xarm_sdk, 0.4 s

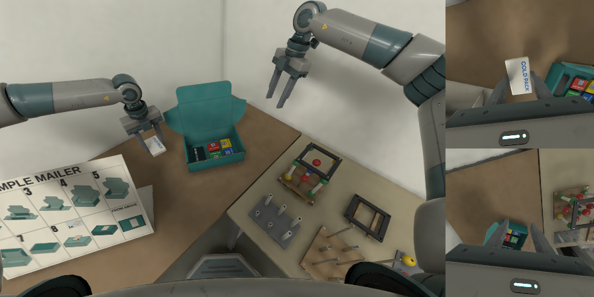R 682 -228 256, -3 14 -99, -92 -38 -2, 60. L 591 270 107, 0 0 -100, 61 -79 0, 57. Base. Head -2 50. Camera 133 -2 623, 64 -2 -77, -4 -100 0
right.set_servo_cartesian([682.3, -228.3, 255.6, -178.6, 8.1, -67.3])
right.set_gripper_position(399)
left.set_servo_cartesian([591.1, 270.3, 106.5, 179.9, -0.1, 37.6])
left.set_gripper_position(379)
base.move(0.0, 0.0, 0.0)
head.move(-2.0, 50.0)

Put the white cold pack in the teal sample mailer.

right.set_servo_cartesian([682.3, -228.3, 255.5, -178.5, 8.2, -67.3])
left.set_servo_cartesian([584.8, 201.6, 130.5, 180.1, 0.1, 23.4])
left.set_gripper_position(313)
base.move(-0.1, 0.1, 0.0)
